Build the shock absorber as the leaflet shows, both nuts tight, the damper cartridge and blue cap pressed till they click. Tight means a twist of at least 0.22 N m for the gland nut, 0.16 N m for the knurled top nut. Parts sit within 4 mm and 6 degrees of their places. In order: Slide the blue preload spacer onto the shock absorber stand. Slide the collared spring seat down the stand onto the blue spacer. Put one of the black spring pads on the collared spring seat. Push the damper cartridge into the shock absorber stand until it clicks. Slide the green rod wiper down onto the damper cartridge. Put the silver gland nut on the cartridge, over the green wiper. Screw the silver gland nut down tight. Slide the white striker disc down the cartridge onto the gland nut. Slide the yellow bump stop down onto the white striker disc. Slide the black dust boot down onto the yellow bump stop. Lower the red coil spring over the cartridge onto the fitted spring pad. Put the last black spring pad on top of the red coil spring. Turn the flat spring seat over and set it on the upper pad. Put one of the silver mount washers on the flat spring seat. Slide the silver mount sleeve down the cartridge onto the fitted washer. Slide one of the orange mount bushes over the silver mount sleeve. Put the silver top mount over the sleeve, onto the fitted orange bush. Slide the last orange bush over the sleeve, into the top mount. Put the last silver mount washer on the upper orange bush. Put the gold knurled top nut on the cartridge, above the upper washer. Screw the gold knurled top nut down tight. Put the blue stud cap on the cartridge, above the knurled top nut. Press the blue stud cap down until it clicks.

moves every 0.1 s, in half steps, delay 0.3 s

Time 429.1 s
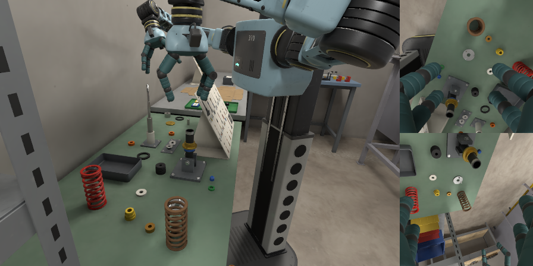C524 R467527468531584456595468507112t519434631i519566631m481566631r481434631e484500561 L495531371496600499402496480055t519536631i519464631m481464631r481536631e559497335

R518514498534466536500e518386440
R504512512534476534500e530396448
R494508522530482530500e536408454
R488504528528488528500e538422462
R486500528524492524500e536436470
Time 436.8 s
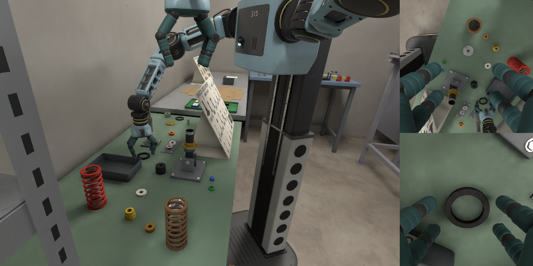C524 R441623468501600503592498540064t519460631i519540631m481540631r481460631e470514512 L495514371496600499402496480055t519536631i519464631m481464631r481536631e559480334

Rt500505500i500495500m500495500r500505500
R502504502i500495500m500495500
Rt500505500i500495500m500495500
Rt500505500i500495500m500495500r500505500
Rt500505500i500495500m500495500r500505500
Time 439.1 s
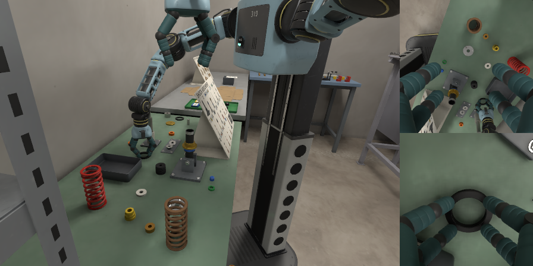C524 R441623469500600503592499540030t519480629i519526630m481525630r481481630e470514513 L495513371496600499402496480055t519536631i519464631m481464631r481536631e559480334

R504486502
R502490502
hold
hold
hold
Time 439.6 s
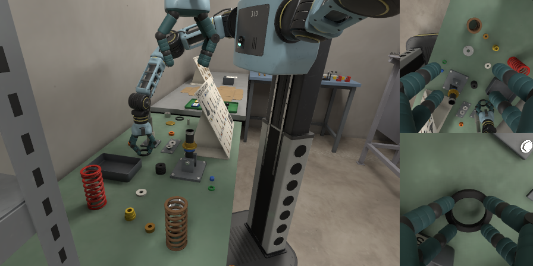C524 R441620469500600503592499540030t519480629i519526630m481525630r481481630e469512514 L495513371496600499402496480055t519536631i519464631m481464631r481536631e559480334

R502494498
R506490494
R508484488
R512478482
R514470476500496498500
R520464472500494498500
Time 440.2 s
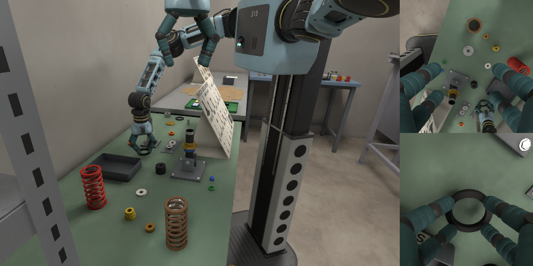C524 R442619468500600503592499540030t519480629i519526630m481525630r481481630e469511514 L495514371496600499402496480055t519536631i519464631m481464631r481536631e559480334

R524458468500490500500
R530454464500484500500
R534446462500480500500
R540438460500476500500
R546430460500472498500
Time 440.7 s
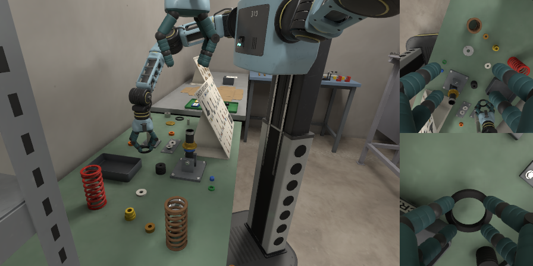C524 R445613463500600503590499543030t519480629i519526630m481525630r481481630e468508514 L495514371496600499402496480055t519536631i519464631m481464631r481536631e559480334

R552422458500470498500e492446488
R558414458500468498500e494444490
R566410458500466500500
R574408460500464500500
R580408466500462500500
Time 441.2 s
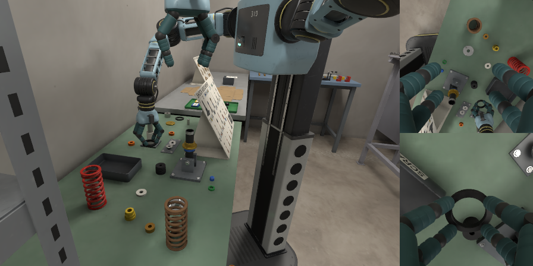C524 R452600455499600503581499558030t519480629i519526630m481525630r481481630e466500513 L495514371496600499402496480055t519536631i519464631m481464631r481536631e559480334

R582412474500464498500
R582416480500466498500
R578426484500468498500
R574432488502470498500
R570440490502474498500
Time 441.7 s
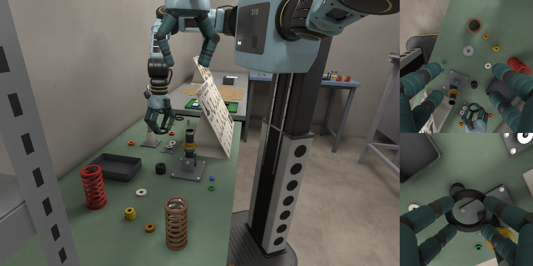C524 R466582448498600503565499576030t519480629i519526630m481525630r481481630e465488511 L495514371496600499402496480055t519536631i519464631m481464631r481536631e559479334

R566446494502476498500
R560454494500480500500e506470486
R556462494500482500500
R552472496500484500500
R546480496500486498500
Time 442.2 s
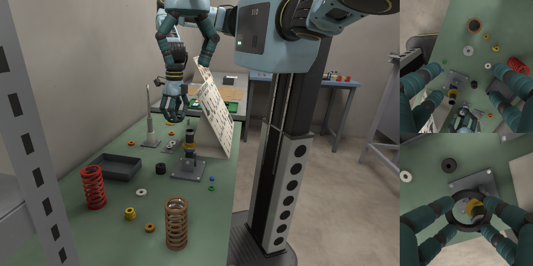C524 R481569445498600503549498587030t519480629i519526630m481525630r481481630e466480510 L495514371496600499402496480055t519536631i519464631m481464631r481536631e559479334

R540494498500488498500
R534504498500488498500
R528510500
R522512500500492500500
hold
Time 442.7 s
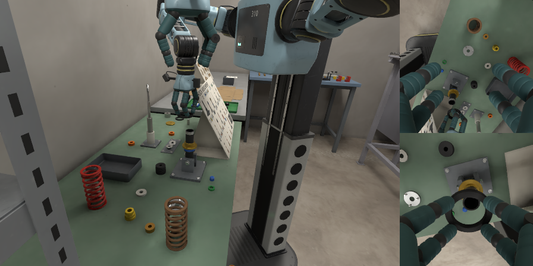C524 R489565444498600503541498591030t519480629i519526630m481525630r481481630e467477507 L495513371496600499402496480055t519536631i519464631m481464631r481536631e559480335

hold
hold
hold
hold
hold
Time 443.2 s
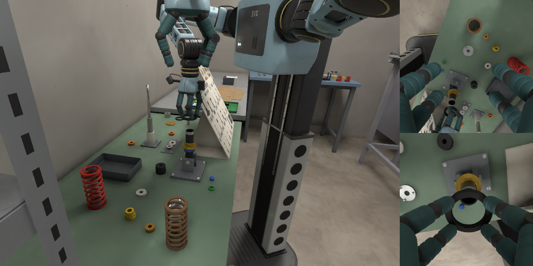C524 R492567443498600503537498593030t519480629i519526630m481525630r481481630e467478505 L495514371496600499402496480055t519536631i519464631m481464631r481536631e559480335

R504514502
R504530502
R504548502
R504556502
R504552502
R504542502
R502528502
